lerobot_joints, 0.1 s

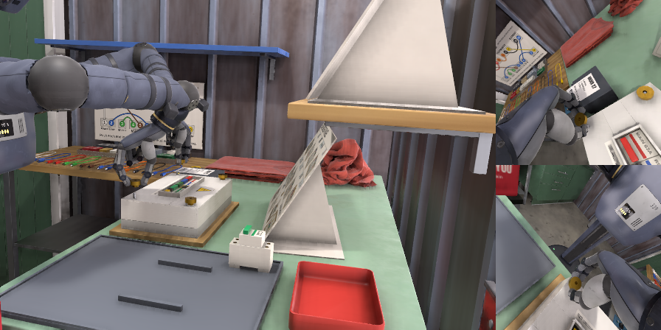R joints 98 11 -98 77 130 -106 -121, 441 -28 953, 0 0 -100, -99 -17 0, 19, tips 16 29 124, 24 64 125, 6 63 124, -10 43 56, -22 41 51. L joints 118 38 -122 112 89 -103 151, 478 261 953, 0 0 -100, -9 -100 0, 20, tips 15 -28 124, 24 -62 125, 7 -64 125, -10 -42 58, -21 -41 53. Torso joints 627. Base. Camera 774 -968 1192, -8 98 -19, 99 9 5
{"right_j1.pos": 98.0, "right_j2.pos": 11.0, "right_j3.pos": -97.9, "right_j4.pos": 77.3, "right_j5.pos": 130.1, "right_j6.pos": -106.1, "right_j7.pos": -121.1, "right_grip.pos": 20, "right_thumb_x.pos": 15.6, "right_thumb_y.pos": 28.9, "right_thumb_z.pos": 124.3, "right_index_x.pos": 23.9, "right_index_y.pos": 63.7, "right_index_z.pos": 125.5, "right_middle_x.pos": 6.3, "right_middle_y.pos": 63.0, "right_middle_z.pos": 124.2, "right_ring_x.pos": -10.1, "right_ring_y.pos": 42.6, "right_ring_z.pos": 55.9, "right_little_x.pos": -21.8, "right_little_y.pos": 41.4, "right_little_z.pos": 51.2, "left_j1.pos": 118.5, "left_j2.pos": 38.3, "left_j3.pos": -121.5, "left_j4.pos": 112.1, "left_j5.pos": 88.6, "left_j6.pos": -102.9, "left_j7.pos": 150.6, "left_grip.pos": 21, "left_thumb_x.pos": 14.7, "left_thumb_y.pos": -27.7, "left_thumb_z.pos": 124.2, "left_index_x.pos": 23.7, "left_index_y.pos": -62.4, "left_index_z.pos": 125.2, "left_middle_x.pos": 6.9, "left_middle_y.pos": -63.9, "left_middle_z.pos": 125.0, "left_ring_x.pos": -9.9, "left_ring_y.pos": -42.2, "left_ring_z.pos": 58.1, "left_little_x.pos": -21.3, "left_little_y.pos": -41.4, "left_little_z.pos": 52.7, "t1.pos": 626.7, "forward.pos": 0.0, "left.pos": 0.0, "turn_left.pos": 0.0}

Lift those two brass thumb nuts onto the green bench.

{"right_j1.pos": 98.5, "right_j2.pos": 20.1, "right_j3.pos": -98.9, "right_j4.pos": 79.0, "right_j5.pos": 134.0, "right_j6.pos": -97.6, "right_j7.pos": -108.0, "right_grip.pos": 4, "right_thumb_x.pos": 16.6, "right_thumb_y.pos": 35.8, "right_thumb_z.pos": 122.4, "right_index_x.pos": 23.2, "right_index_y.pos": 58.4, "right_index_z.pos": 123.7, "right_middle_x.pos": 6.3, "right_middle_y.pos": 61.8, "right_middle_z.pos": 123.9, "right_ring_x.pos": -10.2, "right_ring_y.pos": 42.6, "right_ring_z.pos": 55.6, "right_little_x.pos": -21.4, "right_little_y.pos": 41.1, "right_little_z.pos": 51.6, "left_j1.pos": 118.8, "left_j2.pos": 40.1, "left_j3.pos": -122.2, "left_j4.pos": 111.1, "left_j5.pos": 81.3, "left_j6.pos": -98.3, "left_j7.pos": 137.2, "left_grip.pos": 6, "left_thumb_x.pos": 16.0, "left_thumb_y.pos": -32.2, "left_thumb_z.pos": 123.2, "left_index_x.pos": 23.2, "left_index_y.pos": -58.7, "left_index_z.pos": 124.2, "left_middle_x.pos": 6.9, "left_middle_y.pos": -62.4, "left_middle_z.pos": 124.9, "left_ring_x.pos": -9.9, "left_ring_y.pos": -42.2, "left_ring_z.pos": 59.1, "left_little_x.pos": -21.3, "left_little_y.pos": -40.4, "left_little_z.pos": 53.6, "t1.pos": 626.1, "forward.pos": 0.0, "left.pos": 0.0, "turn_left.pos": 0.0}
